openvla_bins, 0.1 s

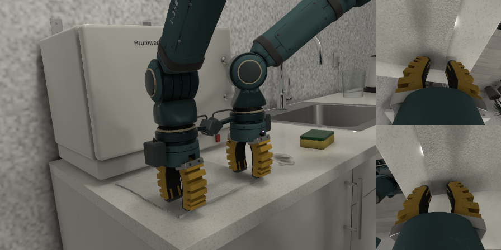R 126 88 632, 7 98 19, -64 -10 76, 33. L -10 122 521, 8 98 19, 65 9 -76, 33. Camera 244, -7 -98 -19

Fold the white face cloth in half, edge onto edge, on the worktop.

129 130 129 128 128 128 93 128 130 128 128 128 128 91
